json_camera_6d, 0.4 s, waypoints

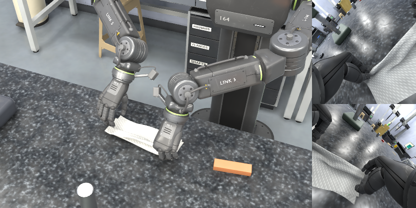R -111 39 1089, 0 72 69, -57 57 -59, 39, tips 13 13 104, 18 65 105, 4 65 105, -11 65 102, -23 67 91. L 25 132 1029, 10 60 79, 50 -72 48, 0, tips 13 -32 105, 18 -42 106, 4 -41 106, -11 -38 103, -23 -40 92. Camera 836, 0 -72 -70
{"right": {"position": [-0.111, 0.039, 1.089], "rotation": [0.819, 0.398, -0.413, -0.573, 0.565, -0.593], "gripper": 0.039, "thumb": [0.013, 0.013, 0.104], "index": [0.018, 0.065, 0.105], "middle": [0.004, 0.065, 0.105], "ring": [-0.011, 0.065, 0.102], "little": [-0.023, 0.067, 0.091]}, "left": {"position": [0.025, 0.132, 1.029], "rotation": [-0.859, -0.352, 0.373, 0.503, -0.717, 0.483], "gripper": 0.000, "thumb": [0.013, -0.032, 0.105], "index": [0.018, -0.042, 0.106], "middle": [0.004, -0.041, 0.106], "ring": [-0.011, -0.038, 0.103], "little": [-0.023, -0.040, 0.092]}}

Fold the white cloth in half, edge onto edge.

{"right": {"position": [-0.110, 0.060, 1.110], "rotation": [0.819, 0.399, -0.412, -0.573, 0.525, -0.629], "gripper": 0.040, "thumb": [0.013, 0.013, 0.104], "index": [0.018, 0.065, 0.105], "middle": [0.004, 0.065, 0.105], "ring": [-0.011, 0.065, 0.102], "little": [-0.023, 0.067, 0.091]}, "left": {"position": [0.025, 0.132, 1.029], "rotation": [-0.859, -0.351, 0.373, 0.503, -0.718, 0.482], "gripper": 0.000, "thumb": [0.016, -0.057, 0.093], "index": [0.016, -0.027, 0.098], "middle": [0.004, -0.034, 0.101], "ring": [-0.011, -0.038, 0.103], "little": [-0.023, -0.040, 0.092]}}
